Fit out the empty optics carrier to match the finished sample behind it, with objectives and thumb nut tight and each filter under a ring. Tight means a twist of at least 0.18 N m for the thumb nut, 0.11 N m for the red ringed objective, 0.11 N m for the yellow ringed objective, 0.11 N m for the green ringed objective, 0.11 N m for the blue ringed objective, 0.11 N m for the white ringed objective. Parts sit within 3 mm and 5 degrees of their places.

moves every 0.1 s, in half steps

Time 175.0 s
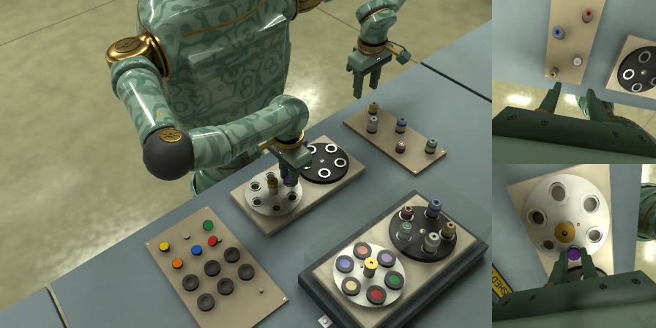C547 R511719435499600501439499579024e454643391 L565693487496600499419496441047e599637551

hold
R500500500
R500500500
R500502500
hold
hold
R500500500
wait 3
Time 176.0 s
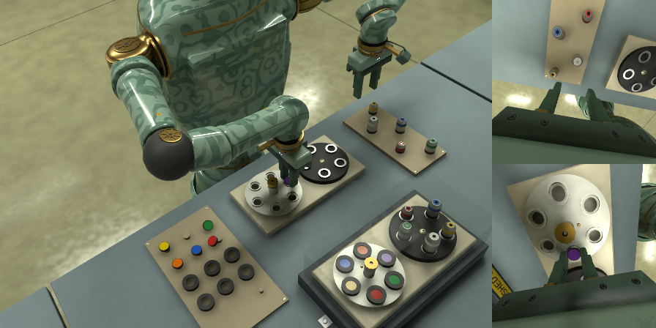C547 R511719435499600501439499579024e454643391 L565693487496600499419496441047e599637551

R499500502500500500506
hold
hold
hold
R500496500
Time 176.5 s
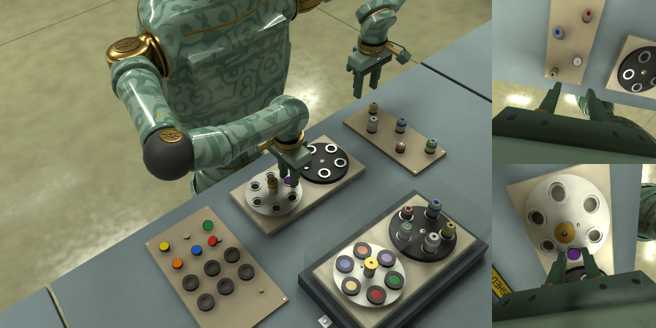C547 R510719435499600501439499579030e454643391 L565693487496600499419496441047e599637551

R500486500
R498470499
R497452498
R488444490
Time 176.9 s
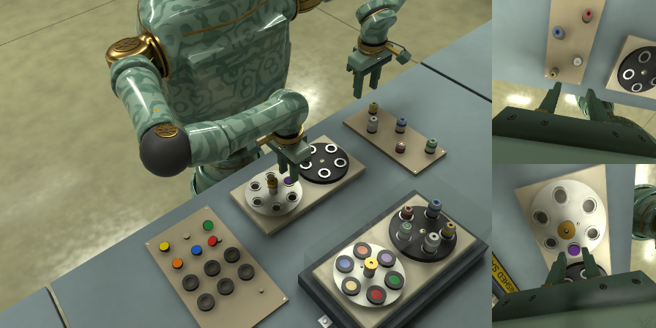C547 R510713434499600501439499579030e453639391 L565693487496600499419496441047e599637551

R464452475
R443468459
R434486451
R430498446
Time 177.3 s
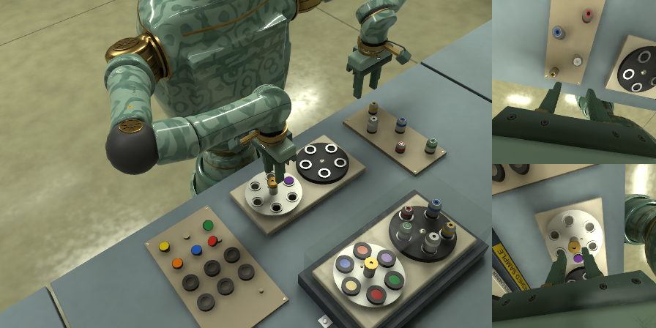C547 R500706426500600501439499579030e439634387 L565693487496600499419496441047e599637551

R429504443
R426506444499500502504
R426506444
R426504444
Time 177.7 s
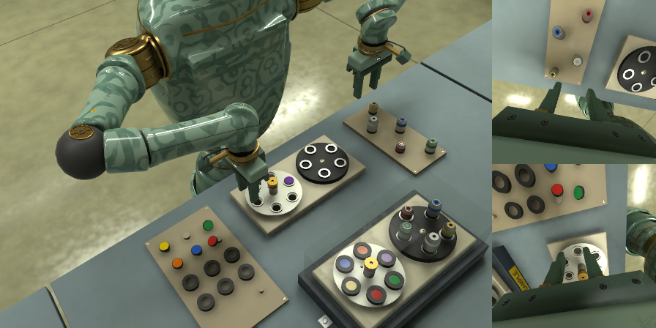C547 R484706414500600501439499579034e417634387 L565693487496600499419496441047e599637551

R428504445
R428506445
R427508447
R428508445
